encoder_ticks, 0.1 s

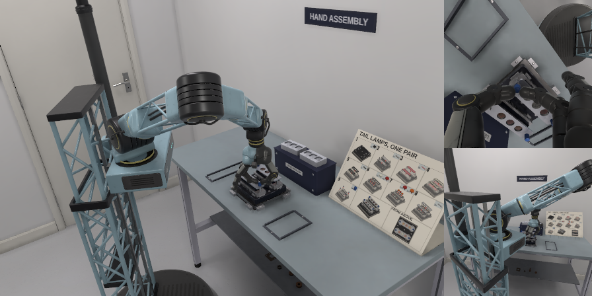R joints 55 62 72 134 -81 59 -92, 518 17 101, 0 0 -100, -96 29 0, 6, tips 0 -17 158, 30 95 176, 0 13 160, -30 95 176. Torso joints 603. Base. Camera 405 -1268 936, -1 89 -46, 99 -4 -10
2677,2758,2864,3571,1130,2714,1003,6,0,-17,158,30,95,176,0,13,160,-30,95,176,603,0,0,2048

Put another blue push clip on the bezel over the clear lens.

2676,2758,2862,3570,1129,2713,1004,0,0,-13,156,30,95,176,0,7,157,-30,94,177,603,0,0,2048
